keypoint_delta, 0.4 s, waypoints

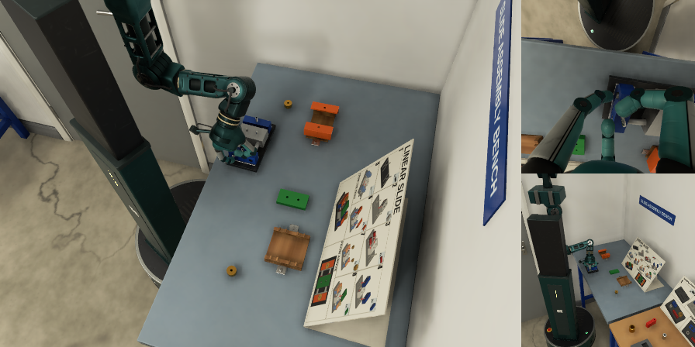R -154 1087 752, 0 100 0, 65 1 76, 10, tips 0 0 152, 17 10 113, -17 10 113. Base. Camera 1128, -5 84 54, 100 6 0

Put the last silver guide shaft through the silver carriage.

R502500508498500496503500503t500501500i500500500m500500500 B500500500
